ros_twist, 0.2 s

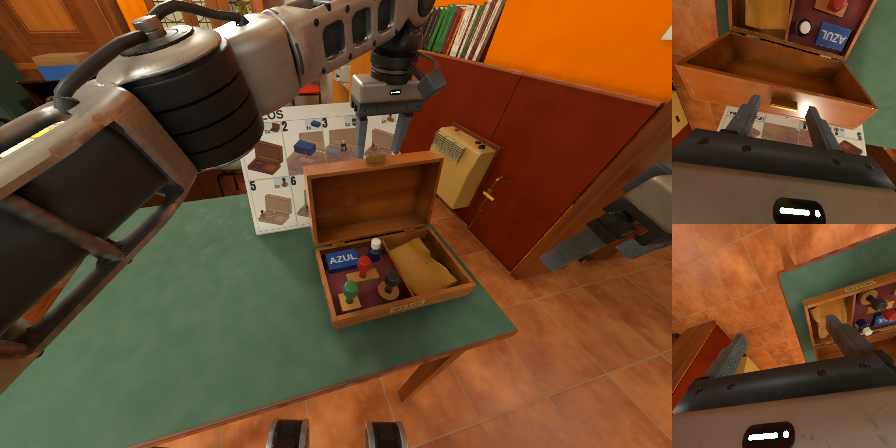R 314 -330 201, 20 4 -98, -18 98 0, 110. L 541 -72 238, 9 2 -100, -26 96 0, 64. Base. Camera 123 2 428, 73 1 -68, 2 -100 0

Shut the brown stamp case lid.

right_twist: {linear: {x: 0.000, y: 0.000, z: 0.000}, angular: {x: 0.00, y: 0.00, z: 0.00}}
right_gripper: {position: 0.110}
left_twist: {linear: {x: 0.004, y: 0.000, z: -0.035}, angular: {x: 0.00, y: 0.00, z: 0.00}}
left_gripper: {position: 0.064}
cmd_vel: {linear: {x: 0.000, y: 0.000}, angular: {z: 0.00}}
